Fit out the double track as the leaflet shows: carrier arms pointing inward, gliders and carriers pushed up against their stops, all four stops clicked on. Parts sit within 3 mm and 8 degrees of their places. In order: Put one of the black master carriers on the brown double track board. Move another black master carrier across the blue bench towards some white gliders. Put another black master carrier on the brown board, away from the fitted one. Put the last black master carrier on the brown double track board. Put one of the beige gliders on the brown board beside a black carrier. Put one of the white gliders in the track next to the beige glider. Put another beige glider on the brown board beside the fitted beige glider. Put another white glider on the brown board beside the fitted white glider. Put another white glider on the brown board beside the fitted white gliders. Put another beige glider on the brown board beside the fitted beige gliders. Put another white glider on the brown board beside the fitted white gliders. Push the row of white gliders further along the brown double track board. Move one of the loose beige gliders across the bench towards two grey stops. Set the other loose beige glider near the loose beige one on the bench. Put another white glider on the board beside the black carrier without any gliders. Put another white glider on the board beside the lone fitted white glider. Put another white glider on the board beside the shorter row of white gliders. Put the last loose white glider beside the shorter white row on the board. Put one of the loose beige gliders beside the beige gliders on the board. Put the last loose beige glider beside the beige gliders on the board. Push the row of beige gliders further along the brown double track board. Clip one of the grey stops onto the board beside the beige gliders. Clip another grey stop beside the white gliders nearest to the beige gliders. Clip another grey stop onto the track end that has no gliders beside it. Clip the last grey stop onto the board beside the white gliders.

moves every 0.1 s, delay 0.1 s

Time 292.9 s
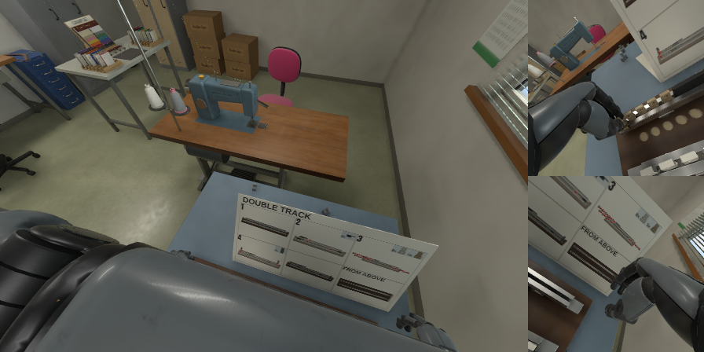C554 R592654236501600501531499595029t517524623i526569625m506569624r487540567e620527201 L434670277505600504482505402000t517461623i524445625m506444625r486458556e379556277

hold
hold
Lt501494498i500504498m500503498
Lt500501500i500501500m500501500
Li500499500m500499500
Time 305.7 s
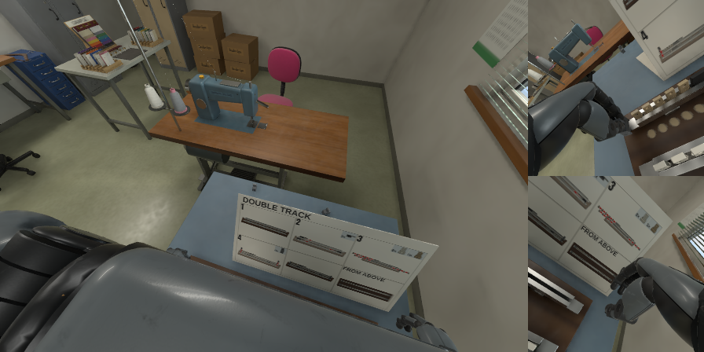C554 R592654236501600501531499595029t517524623i526569625m506569624r487540567e620527202 L431667278501600503480503402000t516463623i524447625m506446624r486457557e378551276

L506501500498491499500
L505503500499494499500
L503505500500497500500
L501505500
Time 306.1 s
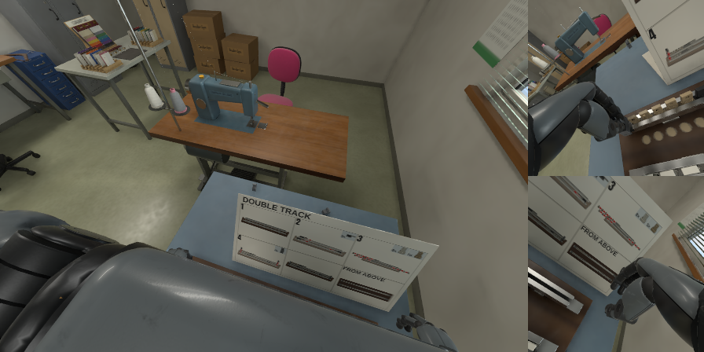C554 R592654236501600501531499595029t517524623i526569625m506569624r487540567e620526202 L434668278502600501493501400000t516463623i524447625m506446624r486457557e378555276

L501504501
L501503501
hold
hold
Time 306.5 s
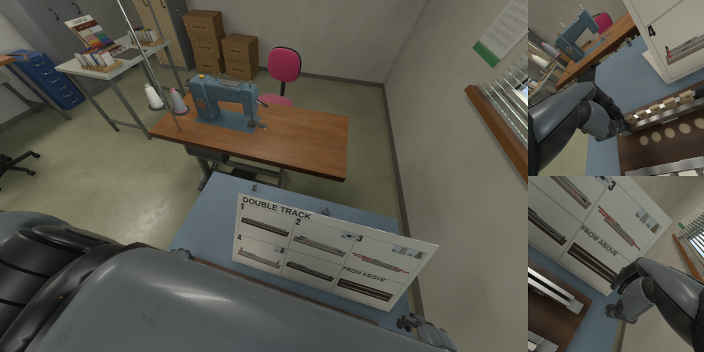C554 R592654236501600501531499595029t517524623i526569625m506569624r487540567e620526202 L434669278502600501493501400000t516463623i524447625m506446624r486457557e379557276

L502501498t503488496i499508497m500504498
L505502497t503490496i499507497
L504504498t503489496
L503505499t503488496i499508497
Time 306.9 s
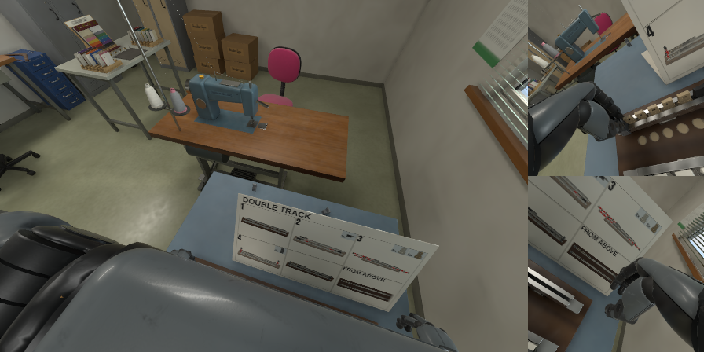C554 R592654236501600501531499595029t517524623i526569625m506569624r487540567e620526202 L435670278502600501493502400000t516463623i524447625m506446624r486457557e379557276

L503504499t503486495i499509497m500505498
Lt503485495
L502504499
hold
hold
